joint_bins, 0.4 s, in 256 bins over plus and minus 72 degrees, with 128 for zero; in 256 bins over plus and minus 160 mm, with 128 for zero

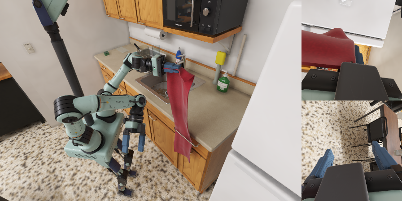R joints 3 12 31 114 -65 103 73, 315 -269 1108, -1 -79 -61, -45 -54 71, 94. L joints 33 38 100 100 55 -48 -19, 503 -4 1373, 92 -39 3, -2 3 100, 8. Torso joints 336. Camera 510 -637 1706, -18 76 -63, 98 15 -10

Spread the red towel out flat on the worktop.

118 146 125 133 103 134 158 255 111 123 124 95 152 131 99 0 128
